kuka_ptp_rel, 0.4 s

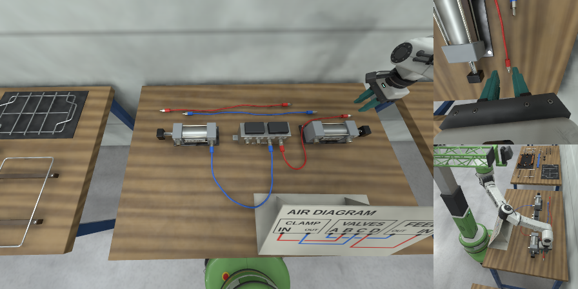R joints 58 81 -110 60 93 -68 86, 863 -371 961, -1 1 -100, 99 12 -1, 30. Torso joints 579. Base. Head 0 69. Camera 498 195 1474, 36 0 -93, 0 -100 0

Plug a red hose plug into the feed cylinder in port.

PTP_REL {A1 -1.09, A2 -1.54, A3 0.31, A4 -3.49, A5 -0.32, A6 0.70, A7 -0.85}
